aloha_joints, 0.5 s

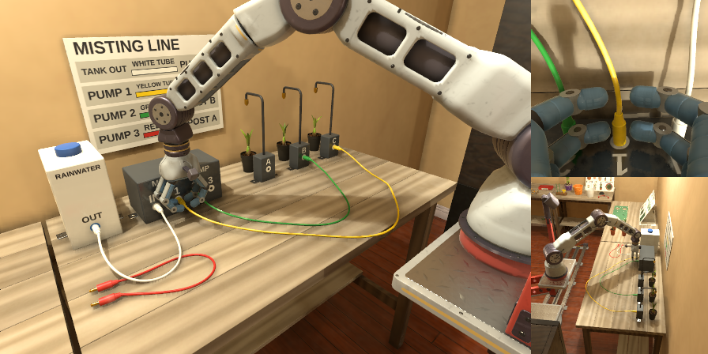R joints -31 55 74 -1 50 -58, 890 358 38, 3 0 -100, 0 100 0, 18, tips 18 -17 131, 18 17 130, -18 17 131, -18 -17 131. Torso joints 380. Base. Camera 205 622 443, 72 -56 -42, -62 -78 -2
[-0.546, 0.956, 1.287, -0.021, 0.868, -1.010, 0.14, 0.018, -0.017, 0.131, 0.018, 0.017, 0.130, -0.018, 0.017, 0.131, -0.018, -0.017, 0.131, 0.380, 0.000, 0.000, 0.000]

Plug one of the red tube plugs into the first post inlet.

[-0.605, 0.876, 1.345, -0.003, 0.880, -1.123, 0.14, 0.018, -0.017, 0.131, 0.018, 0.017, 0.130, -0.018, 0.017, 0.130, -0.018, -0.017, 0.131, 0.380, 0.000, 0.000, 0.000]
